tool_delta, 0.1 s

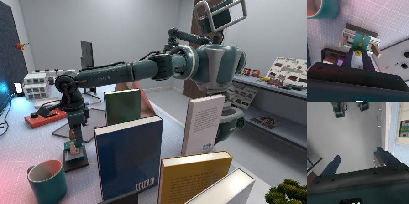R 146 143 1246, 0 100 0, -87 0 -50, 110. L -258 343 463, 0 100 0, -55 0 83, 27. Base. Camera 432, 2 38 93, 100 -5 0

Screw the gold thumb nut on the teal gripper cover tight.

L500500500499501496507 B500500500
